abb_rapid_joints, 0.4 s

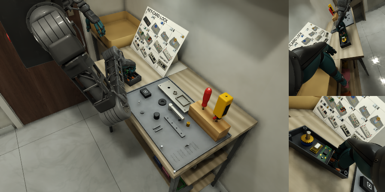R joints 16 32 -64 119 -2 -75 59, 376 -32 35, 0 3 -100, 98 21 0, 15, tips 15 31 124, 23 62 125, 6 62 125, -10 42 58. L joints -24 39 24 127 77 -87 -53, 336 338 154, 0 0 -100, -42 91 0, 96, tips 15 12 123, 21 -106 124, 4 -106 125, -13 -107 122. Torso joints 418. Base. Camera -26 -870 783, 37 60 -71, 85 -53 -1
T_ROB_R: MoveAbsJ [16.3,31.8,-63.9,119.5,-2.0,-75.0,59.3], vmax, fine, tool0;
T_ROB_R: g_MoveTo 15.4;
T_ROB_R: Set_thumb [14.7,31.4,124.2];
T_ROB_R: Set_index [23.5,61.7,125.1];
T_ROB_R: Set_middle [6.0,61.9,125.3];
T_ROB_R: Set_ring [-9.9,42.0,58.4];
T_ROB_L: MoveAbsJ [-24.1,39.1,24.0,127.1,77.2,-86.9,-53.0], vmax, fine, tool0;
T_ROB_L: g_MoveTo 96.0;
T_ROB_L: Set_thumb [15.1,12.0,123.1];
T_ROB_L: Set_index [21.1,-105.7,124.2];
T_ROB_L: Set_middle [4.0,-106.2,125.3];
T_ROB_L: Set_ring [-12.5,-106.9,121.5];
Set_torso [418.3];
Set_base [0.0,0.0,0.0];

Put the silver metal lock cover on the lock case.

T_ROB_R: MoveAbsJ [18.0,32.1,-63.2,123.1,0.2,-79.0,58.6], vmax, fine, tool0;
T_ROB_R: g_MoveTo 15.5;
T_ROB_R: Set_thumb [14.8,31.2,124.2];
T_ROB_R: Set_index [23.4,61.8,125.0];
T_ROB_R: Set_middle [6.0,61.8,125.2];
T_ROB_R: Set_ring [-9.9,40.2,65.7];
T_ROB_L: MoveAbsJ [-24.0,39.1,24.0,127.1,77.2,-86.9,-52.9], vmax, fine, tool0;
Set_base [-0.1,0.0,0.0];
